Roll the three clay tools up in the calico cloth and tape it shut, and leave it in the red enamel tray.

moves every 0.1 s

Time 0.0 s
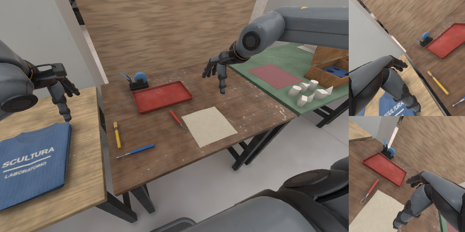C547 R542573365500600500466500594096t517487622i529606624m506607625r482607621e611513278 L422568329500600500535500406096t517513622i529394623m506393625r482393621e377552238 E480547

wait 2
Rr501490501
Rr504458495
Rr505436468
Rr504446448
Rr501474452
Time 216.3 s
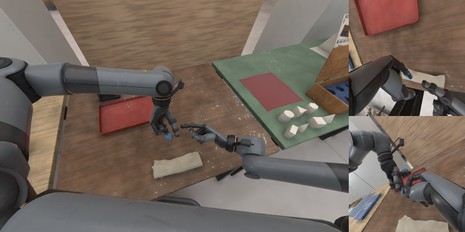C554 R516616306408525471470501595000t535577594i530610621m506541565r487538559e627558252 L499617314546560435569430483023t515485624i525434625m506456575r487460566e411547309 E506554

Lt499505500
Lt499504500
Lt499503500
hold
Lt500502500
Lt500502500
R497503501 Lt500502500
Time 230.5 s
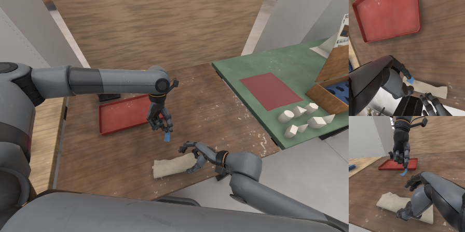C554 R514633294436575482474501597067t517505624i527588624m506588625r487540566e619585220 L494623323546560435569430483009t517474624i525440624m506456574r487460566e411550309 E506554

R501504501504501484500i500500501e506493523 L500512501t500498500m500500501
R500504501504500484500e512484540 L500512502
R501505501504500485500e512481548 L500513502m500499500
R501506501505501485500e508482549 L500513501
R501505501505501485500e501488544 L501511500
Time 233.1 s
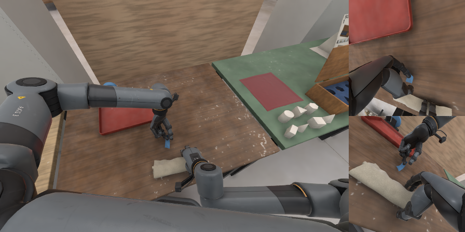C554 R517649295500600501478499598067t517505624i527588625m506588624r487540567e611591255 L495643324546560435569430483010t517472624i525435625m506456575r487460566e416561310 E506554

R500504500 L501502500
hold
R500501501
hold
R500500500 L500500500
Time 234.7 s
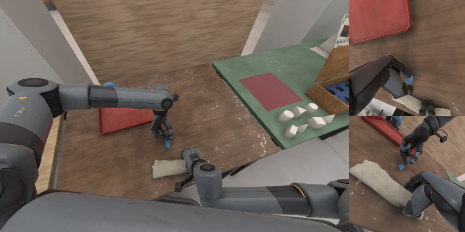C554 R517651295500600501478499598045t517515624i526578625m506575625r487540567e611591255 L495644324546560435569430483010t517472624i525435625m506456575r487460566e416561310 E506554

Rt500504500i499494500m500495500
Rt500505500i499494500m500494500
Ri499494500
Rt500501499i499493499m500494499
Ri499492499m500498499
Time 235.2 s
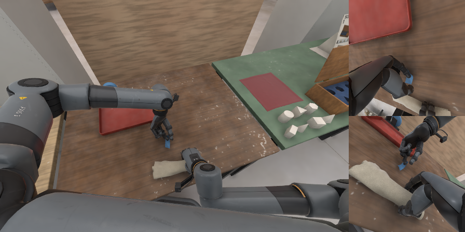C554 R517651295500600501478499598041t517514624i526572625m506571625r487540567e611591255 L495644324546560435569430483010t517472624i525435625m506456575r487460566e416561310 E506554

Ri499492499
Rt500502500
Rt501508500i500496499m500496499
Rt501516499i499493498m500493498r500500497 Li500501500
Rt502524497i499490497m500490497
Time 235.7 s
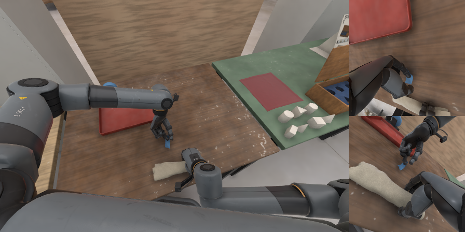C554 R517651295500600501478499598040t516512624i526569625m506569624r487540566e611591255 L495644324546560435569430483010t517472624i525435625m506456575r487460566e416561310 E506554

Rt502524496i499489497m500490497
Rt502523496r500500497
Rm500489496r500500497 Li500499500
Ri499489497m500488496
Rr500500497
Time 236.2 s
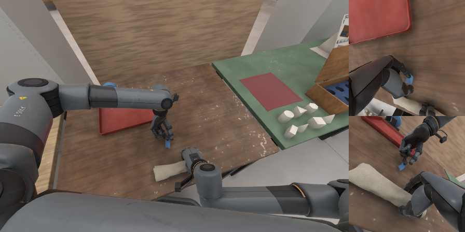C554 R517650295500600502478498598038t516515624i526569625m506569625r487540561e611591255 L495644324546560435569430483010t517472624i525436625m506456575r487460566e416561310 E506554

hold
Rt502523496r500501497
hold
Rr500501498
Rr500501498
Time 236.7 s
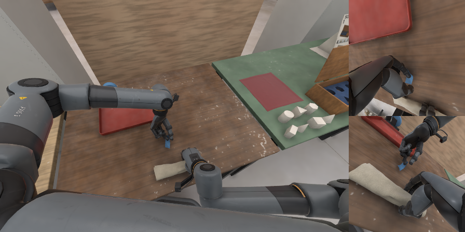C554 R516650295500600501478499598037t516515624i526569624m506569625r487541558e611591255 L495644324546560435569430483010t517472624i525435625m506456575r487460566e416561310 E506554

Ri499488498
Rr500501499
Ri499488497
Rt502523496m500488496
hold
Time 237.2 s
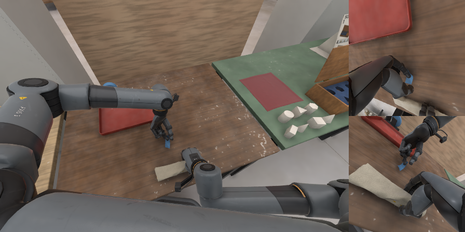C554 R516650295500600501478499598036t516516624i525568625m506569625r486543556e611591255 L495644324546560435569430483010t517472624i525435625m506456575r487460566e416561310 E506554

Ri499487497
hold
hold
Rm500487496
hold
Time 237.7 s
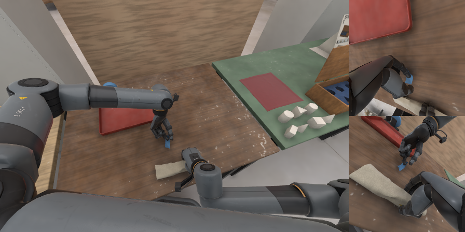C554 R516650295500600502478498598036t516516624i525569625m506569625r486543556e611591255 L495644324546560435569430483010t517472624i525435625m506456575r487460566e416561310 E506554

hold
Rt502522495i499487497m500488496
Li500500501
hold
hold
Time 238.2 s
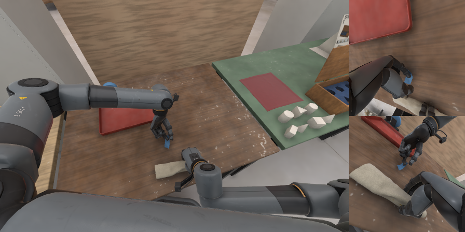C554 R516650296500600502478498598036t516516624i526569626m506568625r486543556e611591255 L495644324546560435569430483010t517472624i525435626m506456575r487460566e417561310 E506554

R501503498 Li500501500
hold
hold
Li500500499
hold
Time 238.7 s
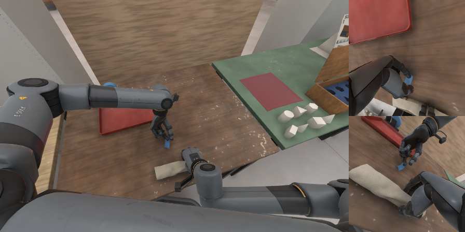C554 R516650295500600502478498598036t515515623i525568626m506568625r486543556e611591255 L495644324546560435569430483010t517472624i525436625m506456575r487460566e416561310 E506554

hold
hold
hold
hold
hold
